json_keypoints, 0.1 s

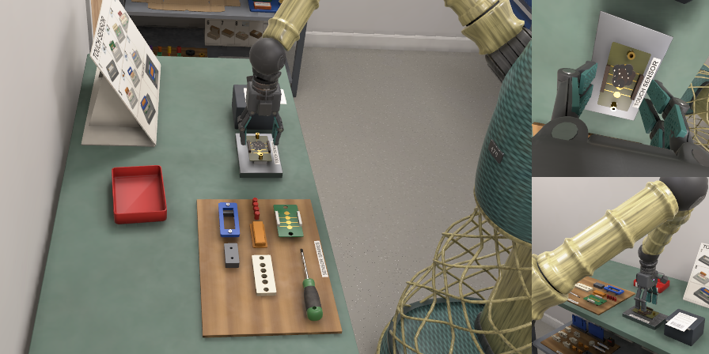R 704 -259 74, -1 0 -100, -100 7 1, 72. Base. Camera 1035 1085 1066, -20 -75 -63, -98 18 10
{"arm": {"points": [704.5, -258.7, 194.3, 749.7, -261.9, 74.0, 657.9, -255.1, 74.5]}, "base": [0.0, 0.0, 0.000]}

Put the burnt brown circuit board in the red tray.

{"arm": {"points": [703.6, -257.9, 184.4, 749.0, -261.1, 64.1, 656.7, -254.3, 64.7]}}
